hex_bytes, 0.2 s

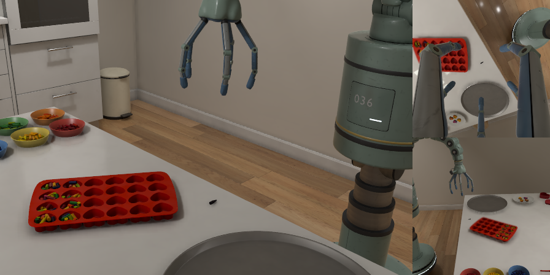R 27 287 1024, -4 100 -4, 75 1 -66, 146, tips 0 -82 192, 74 -24 192, 45 63 192, -45 63 192, -74 -24 192. Camera 571, 1 38 92, 100 -2 0

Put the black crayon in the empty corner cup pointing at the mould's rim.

7FD85094E81477E7884B280084B8007AB81C7FF7CA7B57FF8367B57FF85581C7FF
